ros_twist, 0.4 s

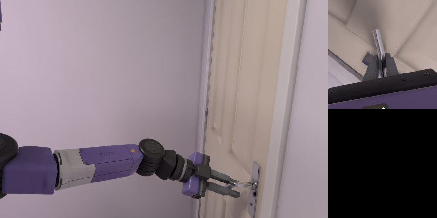R 356 -861 989, 8 -93 -35, 69 -20 69, 18. Camera -236 -656 1319, 98 0 -19, 1 -100 4

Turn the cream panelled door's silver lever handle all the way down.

twist: {linear: {x: 0.004, y: 0.074, z: -0.001}, angular: {x: 0.00, y: 0.00, z: -0.10}}
gripper: {position: 0.000}
